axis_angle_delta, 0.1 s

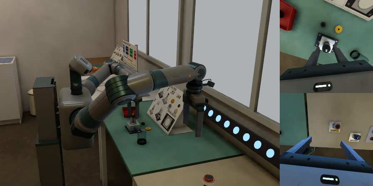R 540 -480 338, 0 0 -100, 0 -100 0, 128. L 431 254 105, 0 0 -100, 56 -83 0, 58. Base. Camera 39 -1575 890, 22 92 -31, 97 -23 0

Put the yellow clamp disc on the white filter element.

right position: 0.0 0.0 0.0
left position: 0.5 -0.2 5.8
base: 0.0 0.0 0.0
